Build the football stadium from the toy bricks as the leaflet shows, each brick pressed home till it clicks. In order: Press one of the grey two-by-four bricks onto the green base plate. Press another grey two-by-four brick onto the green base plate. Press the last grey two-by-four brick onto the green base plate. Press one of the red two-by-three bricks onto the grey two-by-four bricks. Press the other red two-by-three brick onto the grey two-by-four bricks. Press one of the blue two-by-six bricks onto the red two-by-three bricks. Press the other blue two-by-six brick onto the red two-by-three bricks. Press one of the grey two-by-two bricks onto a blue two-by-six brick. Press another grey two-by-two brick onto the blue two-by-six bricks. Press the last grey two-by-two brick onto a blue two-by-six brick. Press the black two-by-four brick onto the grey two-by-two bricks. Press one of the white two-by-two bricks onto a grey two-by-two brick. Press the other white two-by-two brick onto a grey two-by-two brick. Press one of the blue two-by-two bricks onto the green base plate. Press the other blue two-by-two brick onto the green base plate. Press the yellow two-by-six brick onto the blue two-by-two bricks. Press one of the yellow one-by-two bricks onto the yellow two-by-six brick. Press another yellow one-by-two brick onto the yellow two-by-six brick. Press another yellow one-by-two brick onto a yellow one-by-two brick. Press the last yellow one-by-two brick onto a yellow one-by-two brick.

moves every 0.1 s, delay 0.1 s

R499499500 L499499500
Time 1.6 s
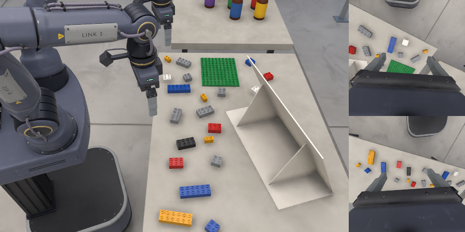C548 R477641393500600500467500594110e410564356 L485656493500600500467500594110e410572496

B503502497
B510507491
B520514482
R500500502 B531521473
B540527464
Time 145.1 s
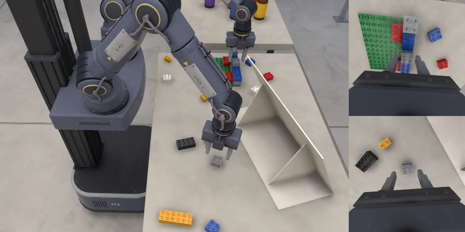C548 R531698386500600501593501464056e485579405 L563694505500600500600500499045e505597543

L466485515500498500500
L461494517500498500504
L458498518500498500500
L458499518500498500500
L457499518500498501500
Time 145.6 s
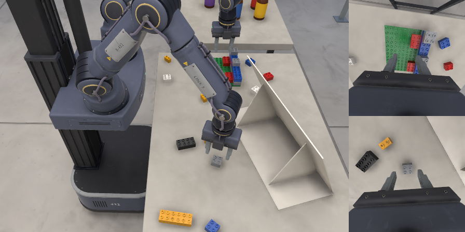C548 R531698386500600501593501464056e485579405 L548687512501600500600499501049e492585550

L457499518500497501503
L457499517
L456500518500498500500
L458500518500498500500
L459500518500497501503
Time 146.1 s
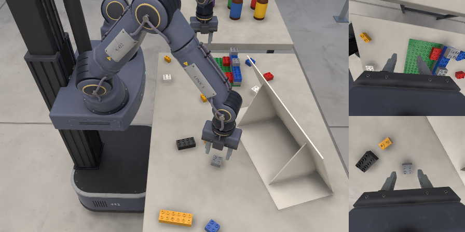C548 R531698386500600501593501464056e485579405 L526686521501600500600499505052e476575556

L462499516
L466499514499498500500
L474499511
L482499508
L491499504
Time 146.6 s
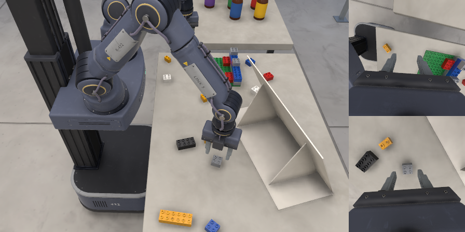C548 R531698386500600501593501464056e485579405 L506686530501600499600499509055e460570558

hold
L499500500
hold
hold
hold
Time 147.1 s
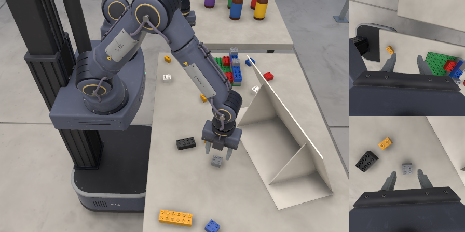C548 R531698386500600501593501464056e485579405 L504686531500600499600500509055e459569558

R499503500
R500507500499500499500
R500512500
R500514500499500500494
R500515499
R500515500500500499491
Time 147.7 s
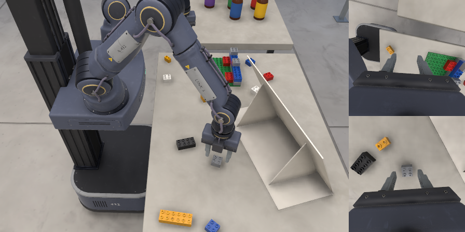C548 R531703386500600500593500464056e488582405 L504686531500600499600500509055e459569558

R499512500
R499507500
hold
R499500500
R499499500500500500460
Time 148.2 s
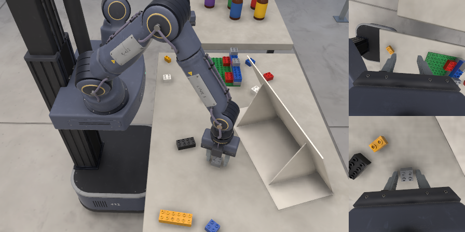C548 R531708386501600500593499464047e491585404 L504686531500600499600500509055e459569558

R499499500500500500460
R500499500500500500467
hold
hold
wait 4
R499489500500499500500
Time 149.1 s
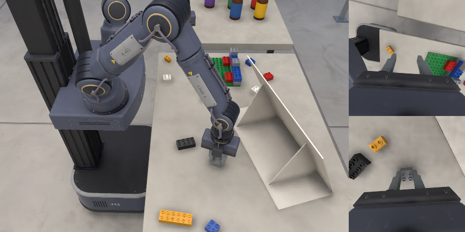C548 R531708386500600500593499464030e491585404 L504686531500600499600500509055e459569558

R499478500
R498467506500498500500
R497465515500497500500
R495474529500496500500
R493487540500497501500e489488516
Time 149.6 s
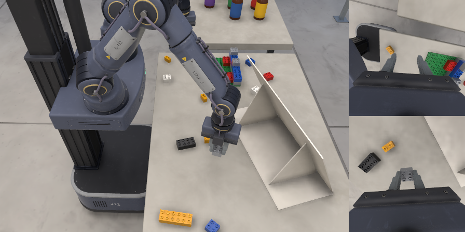C548 R531695390501600500595499468030e484578407 L504686531500600499600500509055e459569558

R493495546500497501500
R492497546500496500500
R492498546500496500500
R492497546500497500500
R493497545500497500500
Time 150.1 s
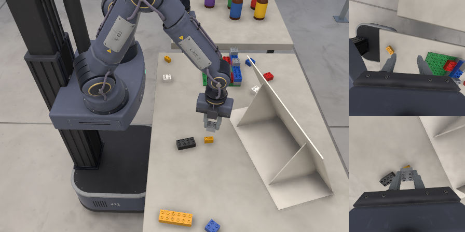C548 R527693413500600499597500474030e479573417 L504686531500600499600500509055e459569558

R494497546500497500500
R496497547501496500500
R499496546501496500500
R503496546500496500500
R506496545500497500500
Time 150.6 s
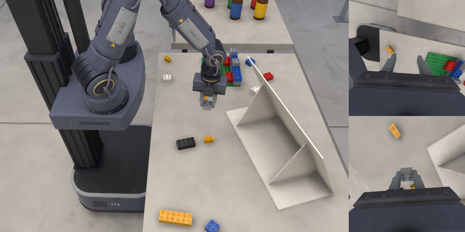C548 R526691437500600499598500480030e477571429 L504686531500600499600500509055e459569558

R509496545501497500500
R511496544501497500500
R513496543500496500500
R516496543500496499500
R522497540500497499500
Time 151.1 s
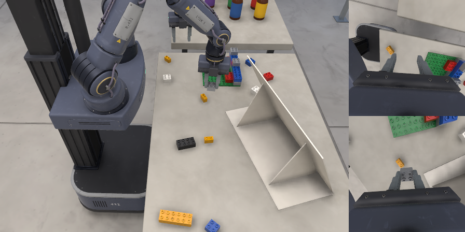C548 R532689461500600499599500486030e479575443 L504686531500600499600500509055e459569558

R527498536501497500500
R531498531501496500500
R535498526500496499500
R538499524500497499500
R539500522500497500500
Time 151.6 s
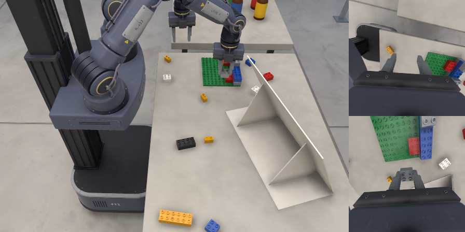C548 R548689478500600499600500493030e487584453 L504686531501600499600500509055e459569558

R535503518501497500500
R528507514501497499500
R516512508501498499500
R506513502501498499500
R500509499
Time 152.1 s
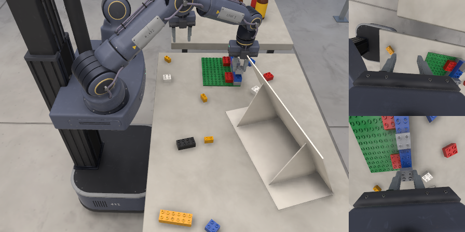C548 R562692486500600500600500497030e497599458 L504686531500600499600500509055e459569558

hold
hold
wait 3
R499499498
hold
R500499498
